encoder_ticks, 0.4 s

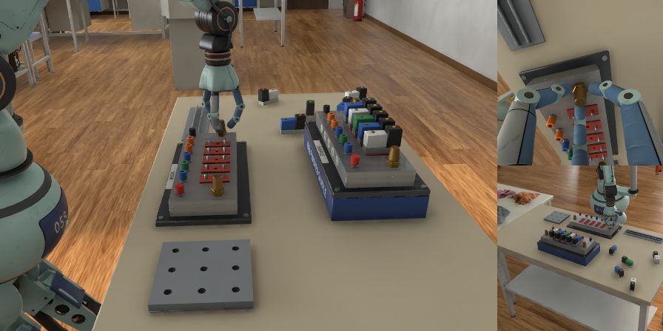R joints -29 26 107 -7 40 82, 398 230 897, 0 -1 -100, 68 -73 0, 28, tips 0 -22 146, 19 11 147, -19 11 146. Torso joints 255. Base. Camera 381 -812 1294, 7 89 -44, 100 -9 -2
1716,2340,3263,1966,2507,2977,28,0,-22,146,19,11,147,-19,11,146,255,0,0,2048

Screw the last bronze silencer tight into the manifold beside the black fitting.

1718,2340,3263,1970,2507,2433,29,0,-21,146,19,11,147,-19,11,146,255,0,0,2048
